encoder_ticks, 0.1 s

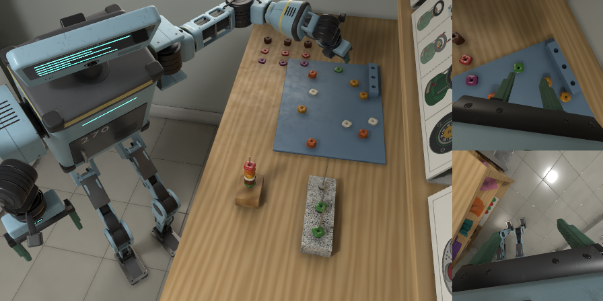R joints 4 133 39 112 128 -81 43, 431 -291 243, 0 0 -100, 0 -100 0, 110. L joints 112 101 -83 83 -123 83 77, 310 827 114, -4 57 -82, 100 6 0, 48. Torso joints 381. Base. Camera 1048 -246 1055, -53 38 -76, 62 78 -4
2092,3558,2494,3328,3499,1123,2540,110,3328,3198,1104,2991,653,2987,2928,48,381,0,0,2048

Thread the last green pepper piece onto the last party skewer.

2091,3558,2494,3328,3499,1123,2540,110,3301,3178,1077,2891,666,2936,2940,48,381,0,0,2048
